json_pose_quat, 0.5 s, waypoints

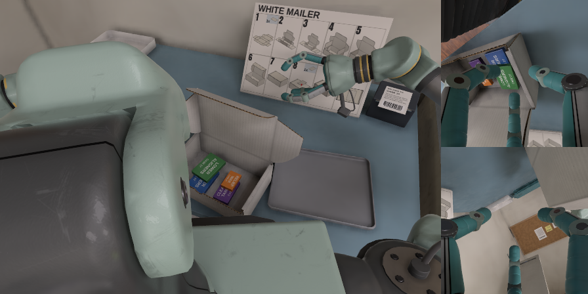R 554 -214 1079, 31 85 -42, -35 51 79, 72, tips 0 -44 147, 38 22 146, -38 22 146. L 451 110 976, -13 -30 -95, 41 85 -33, 46, tips 0 31 147, 27 -15 147, -27 -16 147. Base. Camera -13 -47 1511, 65 3 -76, -3 -100 -6
{"right": {"position": [0.554, -0.214, 1.079], "rotation": [0.227, -0.074, 0.839, 0.489], "gripper": 0.072, "thumb": [0.000, -0.044, 0.147], "index": [0.038, 0.022, 0.146], "middle": [-0.038, 0.022, 0.146]}, "left": {"position": [0.451, 0.110, 0.976], "rotation": [0.032, -0.216, -0.962, 0.162], "gripper": 0.046, "thumb": [0.000, 0.031, 0.147], "index": [0.027, -0.015, 0.147], "middle": [-0.027, -0.016, 0.147]}, "base": [0.000, 0.000, 0.000]}

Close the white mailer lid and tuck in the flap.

{"right": {"position": [0.554, -0.214, 1.080]}, "left": {"position": [0.447, 0.102, 0.920], "rotation": [0.044, -0.284, -0.946, 0.150], "gripper": 0.034, "thumb": [0.000, 0.025, 0.147], "index": [0.020, -0.012, 0.147], "middle": [-0.021, -0.012, 0.147]}, "base": [0.000, -0.001, 0.000]}
